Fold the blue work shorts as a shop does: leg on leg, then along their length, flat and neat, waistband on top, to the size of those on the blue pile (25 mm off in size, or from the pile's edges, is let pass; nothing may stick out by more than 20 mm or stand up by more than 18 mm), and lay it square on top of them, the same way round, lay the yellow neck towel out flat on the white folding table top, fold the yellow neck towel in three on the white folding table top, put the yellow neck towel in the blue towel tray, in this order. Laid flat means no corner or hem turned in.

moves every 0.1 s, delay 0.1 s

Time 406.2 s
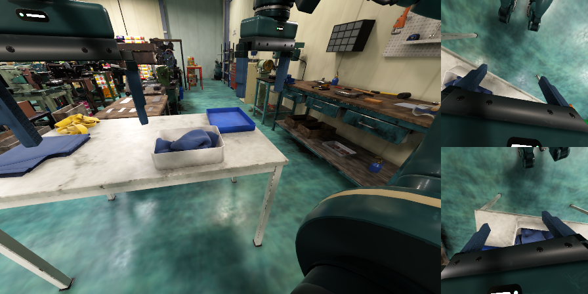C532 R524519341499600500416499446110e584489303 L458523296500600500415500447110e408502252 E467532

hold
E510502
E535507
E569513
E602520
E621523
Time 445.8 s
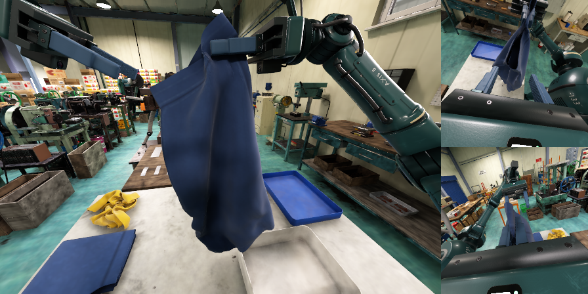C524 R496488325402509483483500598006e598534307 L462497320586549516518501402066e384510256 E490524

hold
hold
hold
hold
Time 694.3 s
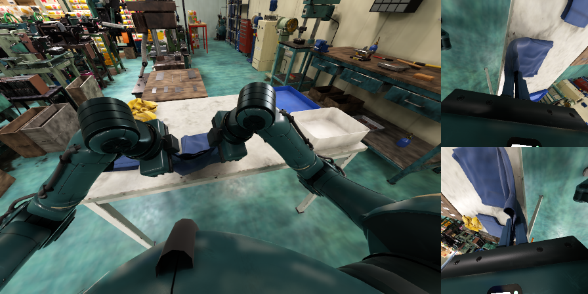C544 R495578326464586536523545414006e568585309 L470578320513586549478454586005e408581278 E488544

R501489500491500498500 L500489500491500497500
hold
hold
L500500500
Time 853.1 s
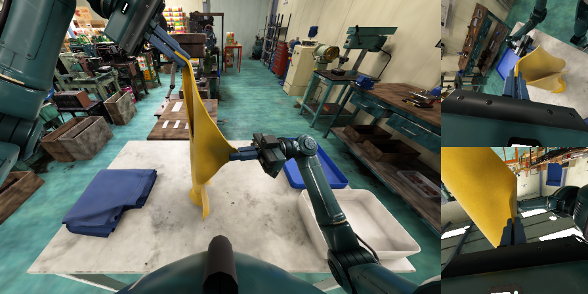C540 R507566322402497480520506402003e577607271 L483516337577563498440572465003e406537302 E500540

R515486506506507490500 L496495500495490499500
R514486506505508491500 L495495501496491498500
R514485505505508490500 L495495501496491498500
R513484506506508490500 L495495501495491498500
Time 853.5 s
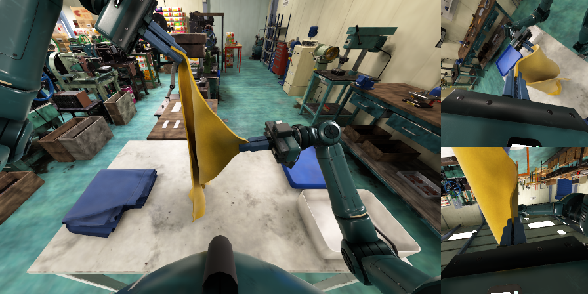C540 R513560324401512491511512401003e585602274 L482514338578562505447571453003e404536301 E500540

R513484506506507490500 L496495501495491499500
R511483506505507491500 L497495501495491499500
R510483506505508490500 L497495501496491499500
R509482506505506491500 L497494501496491498500e493495495
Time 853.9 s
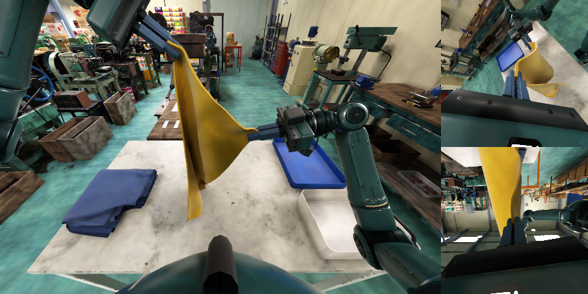C540 R518553326404527502503519402003e592595279 L480512338578561511455568442003e401535299 E500540

R508482506505504491500 L496494501496492498500
R508480507504503492500 L496494500496493499500
R508477507504504492500 L496494501497494499500
R508474507504504492500 L496493500497493499500
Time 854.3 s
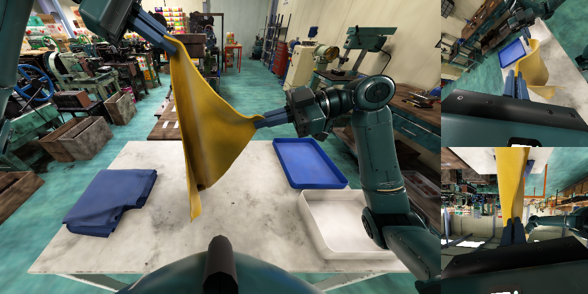C540 R522546329408538510499525403003e596587285 L479510338578560516463565434003e399534298 E500540

R508473507504503491500 L496494500497493499500
R507472507504503491500 L496494500497493499500
R507471506505503492500 L497494501496493499500
R508471506505503492500 L497493501496493499500
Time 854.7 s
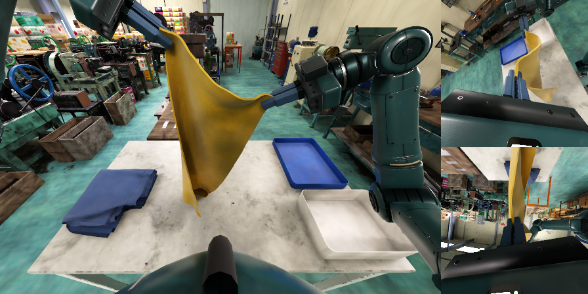C540 R524536332414548516499530405003e598574293 L477508339577560521470563428003e398532296 E500540

R509470506505504492500 L496492500497493499500
R508470506504504492500 L496493501497493498500
R507470507504503492500 L496493501497493498500
R506471507504503492500e502461507 L497493501497494499500
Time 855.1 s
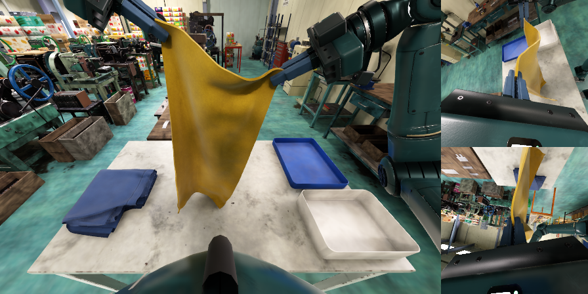C540 R528522335422557524498537407003e598559299 L476505339576560526480559422003e397530296 E500540

R506472507505503492500e505459503 L498493500496494499500
R507472506505504492500e506460500 L498494500496493499500
R507474506505504492500e504461498 L498494500497493499500
R506476505505504492500e504463496 L497494500497493499500
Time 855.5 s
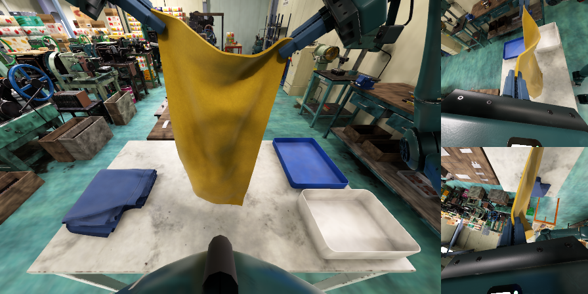C540 R531510337430564532498543410003e599543301 L475502339574560530488556418003e397528295 E500540

R506478504504503492500e503465494 L497495500496493499500
R506480504504503492500e503467493 L498495501496493499500
R506482503504503492500e502470493 L499496501497494499500
R504489502503502495500 L499497500499496499500
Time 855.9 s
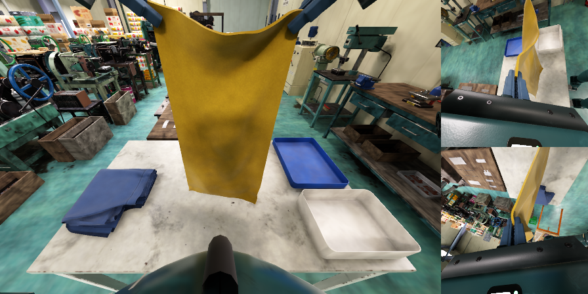C540 R533501339440570538500548412003e601528299 L474499339572561534497551414003e397526294 E500540

R502497500502501498500
R500500501
hold
hold
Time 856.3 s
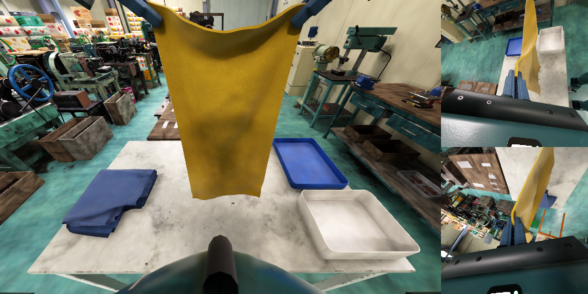C540 R534500340443571541500550413003e601524298 L474499339571561535499551414003e396525294 E500540

hold
hold
hold
hold
